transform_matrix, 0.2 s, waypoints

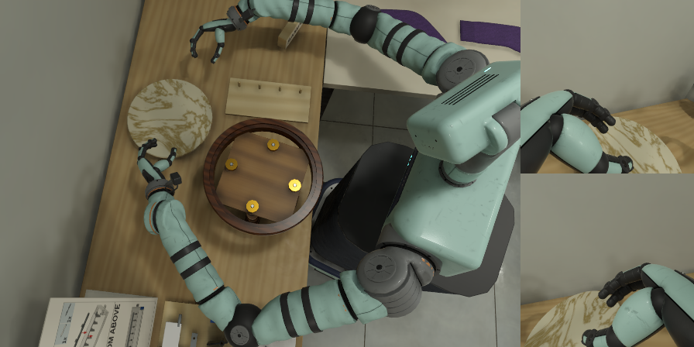R 696 -111 938, -9 89 -45, 100 9 -2, 39, tips 12 13 104, 20 65 106, 5 66 106. L 667 162 939, 8 -88 -47, -100 -9 1, 40, tips 13 -13 104, 20 -65 106, 5 -65 105. Base. Camera 331 331 1841, 10 -23 -97, -90 -44 2
right matrix: -0.023 0.996 -0.087 0.696 0.453 0.088 0.887 -0.111 0.891 -0.019 -0.454 0.938; gripper: 0.039; thumb: 0.012 0.013 0.104; index: 0.020 0.065 0.106; middle: 0.005 0.066 0.106
left matrix: 0.054 -0.996 0.076 0.667 -0.469 -0.093 -0.879 0.162 0.882 0.012 -0.472 0.939; gripper: 0.040; thumb: 0.013 -0.013 0.104; index: 0.020 -0.065 0.106; middle: 0.005 -0.065 0.105
base: 0.000 0.000 0.000

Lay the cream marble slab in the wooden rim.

right matrix: -0.024 0.996 -0.089 0.696 0.450 0.090 0.888 -0.110 0.892 -0.018 -0.451 0.919; middle: 0.005 0.065 0.106
left matrix: 0.052 -0.996 0.075 0.667 -0.468 -0.091 -0.879 0.161 0.882 0.011 -0.470 0.920; middle: 0.006 -0.065 0.105
